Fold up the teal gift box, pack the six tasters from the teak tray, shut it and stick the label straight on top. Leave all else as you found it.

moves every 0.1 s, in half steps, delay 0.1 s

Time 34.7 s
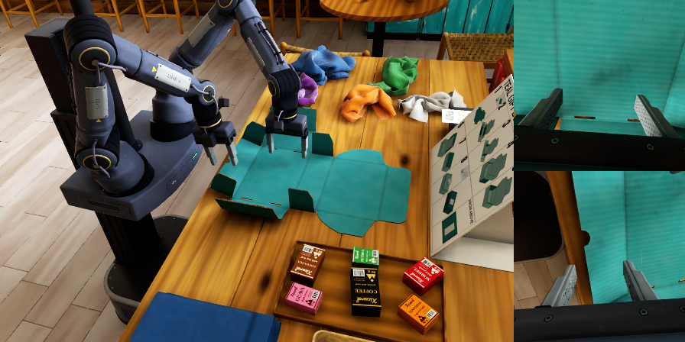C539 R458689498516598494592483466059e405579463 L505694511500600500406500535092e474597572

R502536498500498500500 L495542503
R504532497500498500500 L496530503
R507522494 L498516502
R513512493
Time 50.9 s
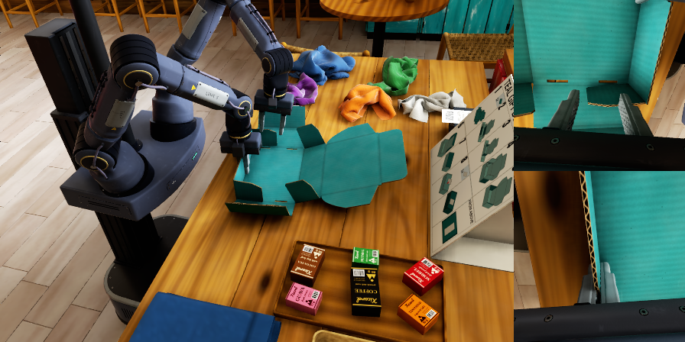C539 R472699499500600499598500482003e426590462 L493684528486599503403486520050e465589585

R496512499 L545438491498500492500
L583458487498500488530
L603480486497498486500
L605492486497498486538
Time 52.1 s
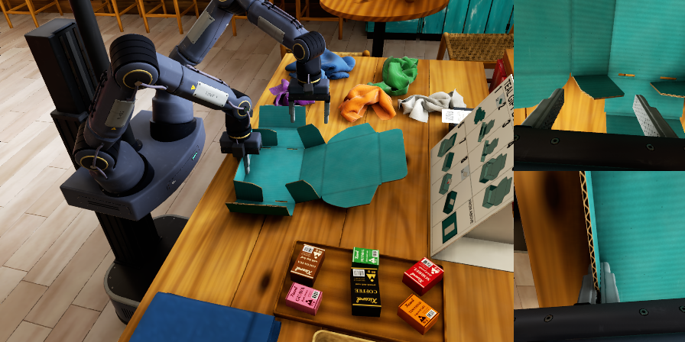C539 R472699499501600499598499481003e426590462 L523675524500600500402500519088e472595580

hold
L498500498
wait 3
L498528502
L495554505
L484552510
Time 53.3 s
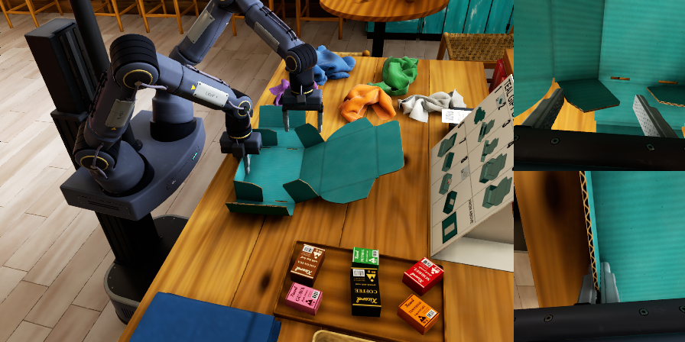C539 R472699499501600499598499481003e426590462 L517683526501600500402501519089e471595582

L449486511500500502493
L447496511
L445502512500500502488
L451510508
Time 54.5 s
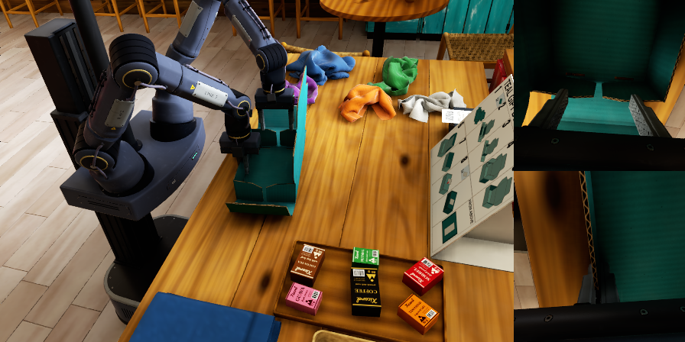C539 R472699499502600499598498482003e425590462 L498683530501600499402501518078e461587588

hold
hold
hold
hold
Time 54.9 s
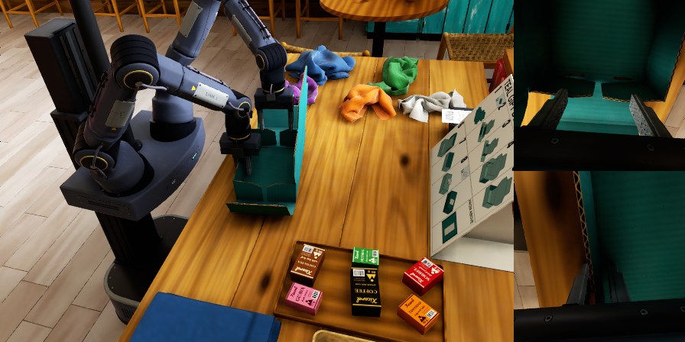C539 R472700499500600500598500481026e426590462 L497683530500600499402500518079e461587588

hold
hold
R502502500
R502476500
R502442500
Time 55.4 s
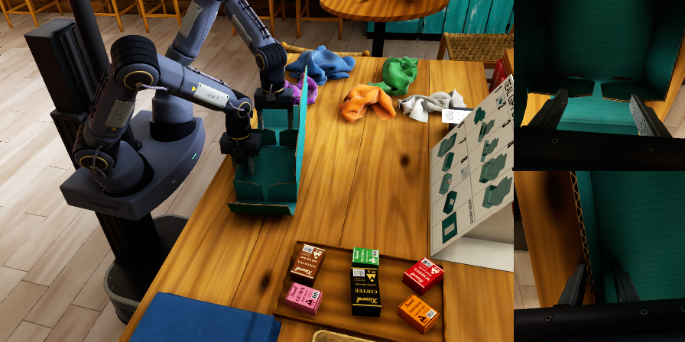C539 R472700499500600500598500481034e426590462 L497683530500600499402500518079e461587588

R496410501
R494396499
R498390490500508500500
R499402478500516500504
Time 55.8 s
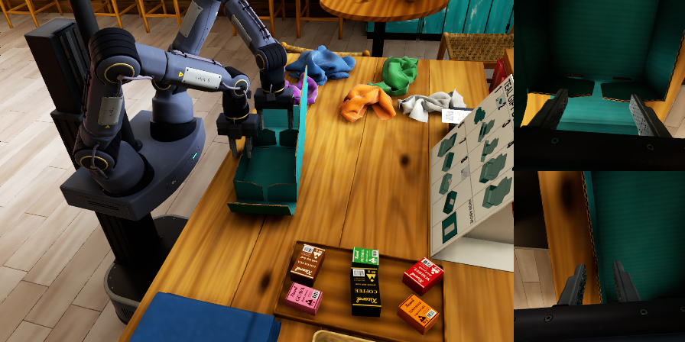C539 R472681499500600500598500480034e417585460 L497683530500600499402500518079e460587588

R502434461502528500500
R503470446502536500500
R504492442502538500500
R503500446502538500500
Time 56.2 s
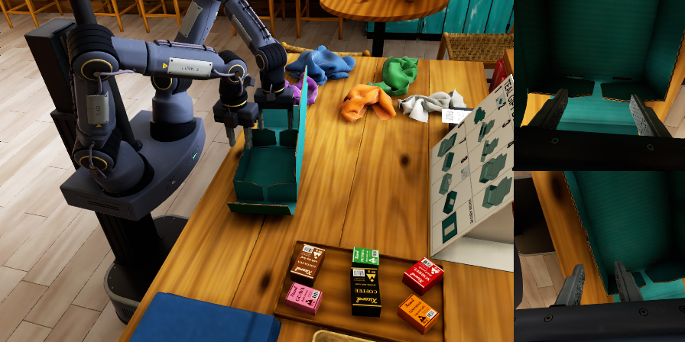C539 R473669490501600501592500460038e408581457 L497683530500600500402500518079e461587588

R503500444502540502500
R503498444502538502500
R502500442500538500500
R502500442500538500500
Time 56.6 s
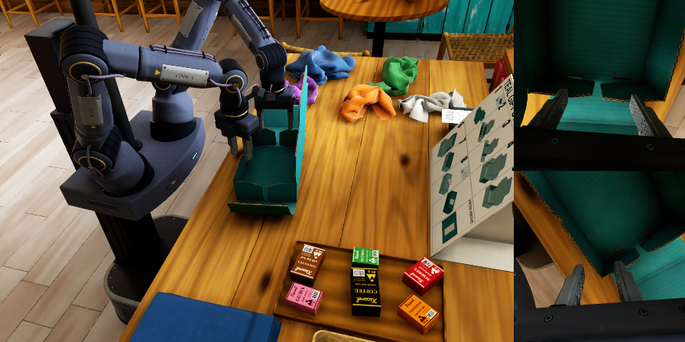C539 R473669478500600503577501436038e404581455 L497683530500600500402500518079e461587588

R505498444502538500500
R506496441502538502500
R506494443502538502500
R504494442500538502500
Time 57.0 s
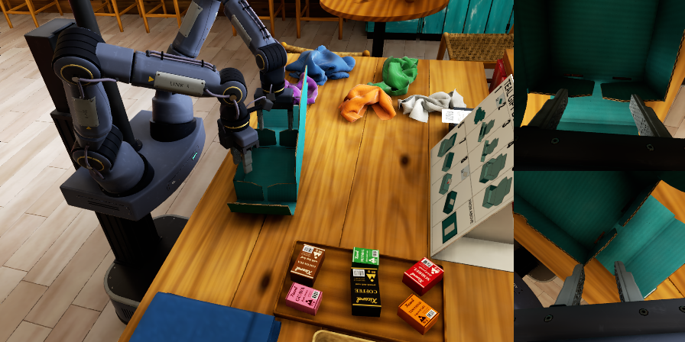C539 R475669466501600504556503417038e402581453 L497683530500600500402500518079e461587588

R502496440500538502500
R502496442502538500500
R503496444502538500500
R503496444502538502504
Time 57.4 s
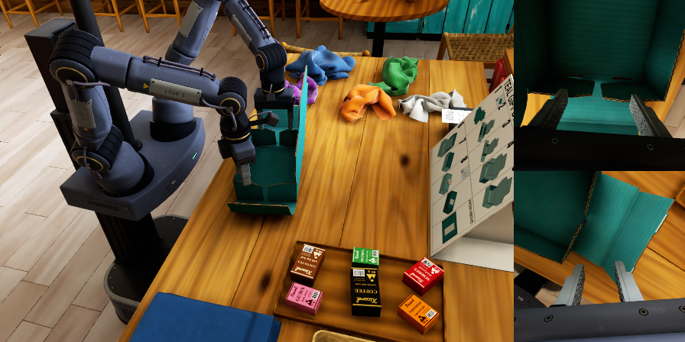C539 R476668453501600505530504405038e402582451 L497683530500600500402500518079e460587588

R503498444502538502500
R503500444500540502500
R503502446500538502500
R501510447502536502500
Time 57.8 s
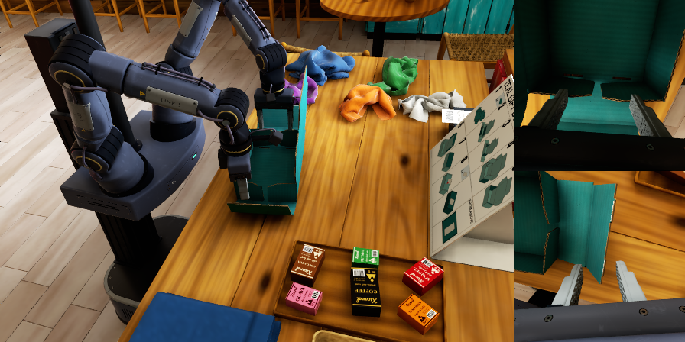C539 R476668441501600506502506400042e403583449 L497683530500600500402500518079e460587588

R499538447506530501500
R499566449510522500500
R498576462510510500500
R495562478508502498503
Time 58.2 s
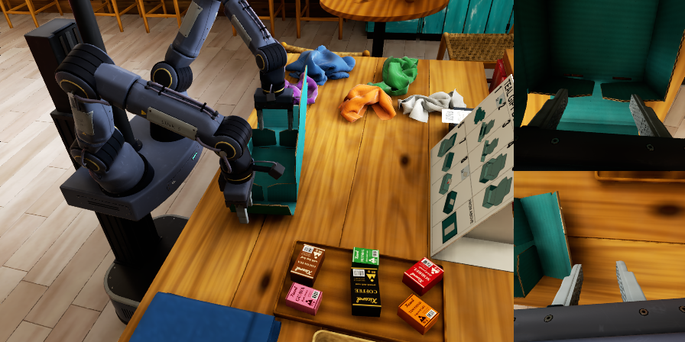C539 R477678430502599511482511402042e406586445 L497683530500600500402500518079e461587588

R496538491
hold
hold
R498498502500500500495
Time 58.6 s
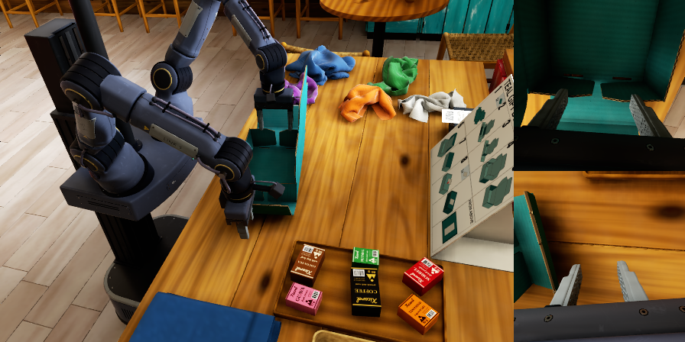C539 R476685428502599514482514403045e409590442 L497683530500600500402500518079e460587588

hold
hold
R500498500500500498505
hold
hold
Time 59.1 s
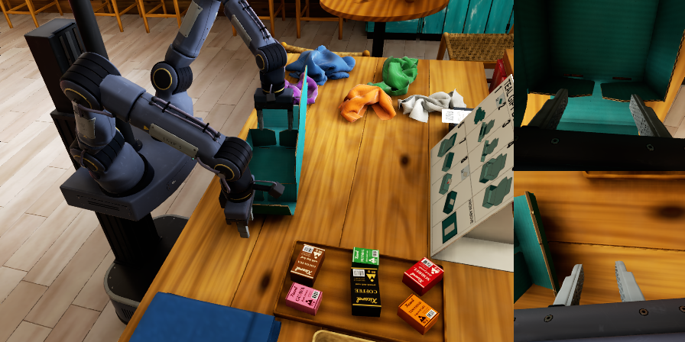C539 R476685428503599514482514403040e409590442 L497683530500600500402500518079e460587588

R506520521502498502500
R515538542508498500500
R516532564516498497500
R511508573523498495500
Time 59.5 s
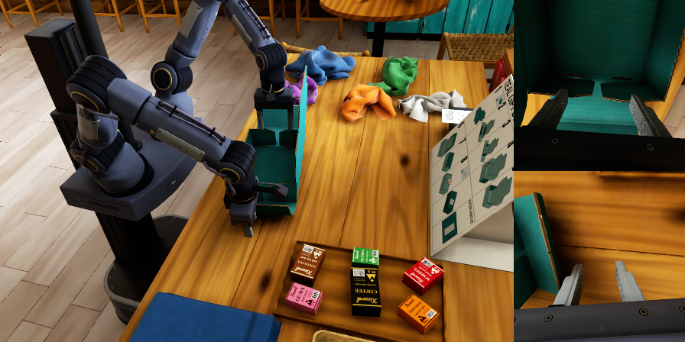C539 R479690434503598518483518403040e412591441 L497683530500600500402500518079e461587588

R510482578529498494500
R512464575536500495500
R512458575538500494500
R512462575538500494500e492510481
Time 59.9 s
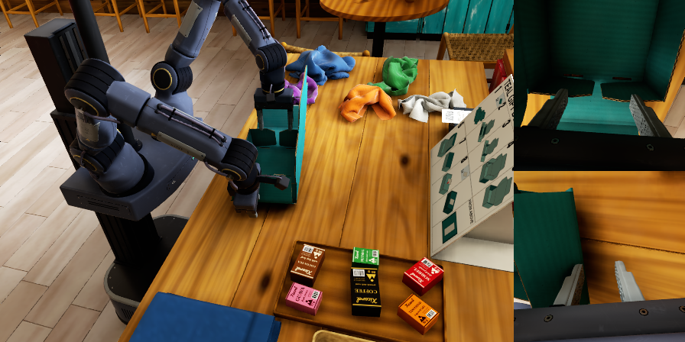C539 R481685449506592539485540410040e411592440 L497683530500600500402500518079e461587588

R512472569529500494500e497510484
R511484563522500495500
R510496555
R506506550
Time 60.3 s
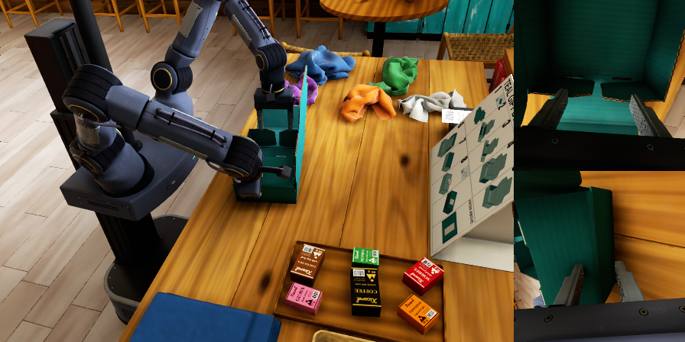C539 R484681463509582556487557419040e410593437 L497683529500600500402500518079e460587588

R507510542498500500500
R504514530492500502500
R502516518482500504500
R500520510472500504500
